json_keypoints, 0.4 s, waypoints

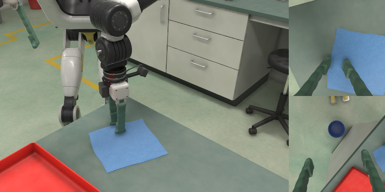R 557 -122 1066, 0 0 -100, 0 100 0, 124. L 648 176 837, 0 0 -100, 93 38 0, 31. Camera 1388 230 1408, -84 3 -54, 3 100 0
{"right": {"points": [556.3, -122.6, 1185.9, 556.6, -194.5, 1065.9, 556.5, -50.5, 1065.9]}, "left": {"points": [647.3, 176.2, 956.7, 670.9, 185.5, 836.7, 624.2, 166.4, 836.6]}}

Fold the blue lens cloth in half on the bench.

{"right": {"points": [556.9, -122.4, 1184.9, 557.1, -194.4, 1064.9, 557.0, -50.4, 1064.9]}, "left": {"points": [647.8, 176.4, 956.1, 669.6, 184.8, 836.1, 626.7, 167.3, 836.0]}}
